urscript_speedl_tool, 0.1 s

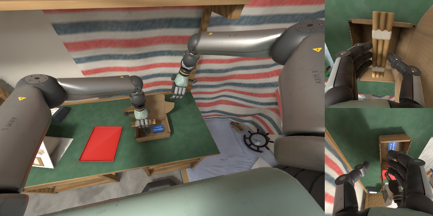R 76 469 507, -26 96 -3, 18 2 -98, 40, tips 0 -30 145, 23 28 147, 0 28 147, -23 28 146. L -125 613 386, 0 100 -2, -16 2 99, 31, tips 0 27 145, 23 -22 147, 0 -22 147, -23 -22 146. Base. Head -10 50. Camera 1485, 0 77 64, 100 0 0

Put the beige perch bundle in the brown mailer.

speedl(in_tool([0.000, 0.000, 0.000, 0.00, 0.00, 0.00]), a=5) # right
rq_move(175) # right
set_thumb([0.000, 0.000, 0.000]) # right
set_index([0.000, 0.000, 0.000]) # right
set_middle([0.000, 0.000, 0.000]) # right
set_ring([0.000, 0.000, 0.000]) # right
speedl(in_tool([-0.132, 0.008, 0.057, 0.00, 0.00, 0.00]), a=5) # left
rq_move(222) # left
set_thumb([0.000, 0.000, 0.000]) # left
set_index([0.000, 0.000, 0.000]) # left
set_middle([0.000, 0.000, 0.000]) # left
set_ring([0.000, 0.000, 0.000]) # left
set_base([0.000, 0.000, 0.00])
set_head([0.00, 0.00])
